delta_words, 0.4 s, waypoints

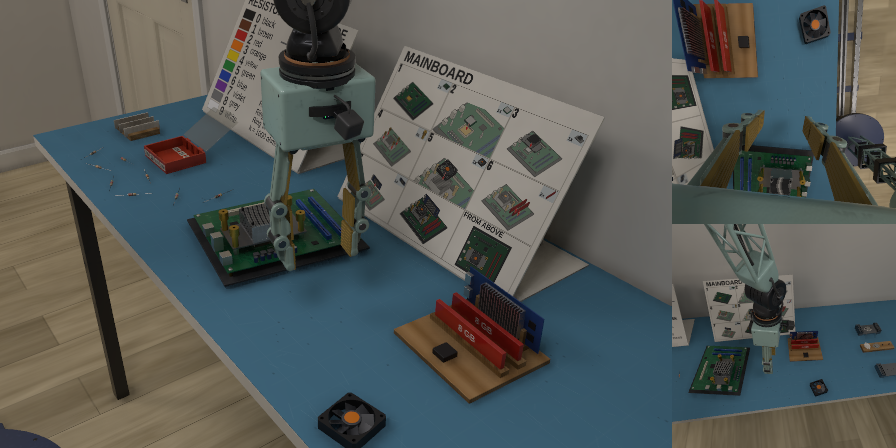R -25 508 803, -1 100 2, -92 0 -39, 78. Camera 632, 0 51 86, 100 0 0

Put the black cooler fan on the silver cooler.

R right 31 down 12 near 153 tipnear 1 ccw 21
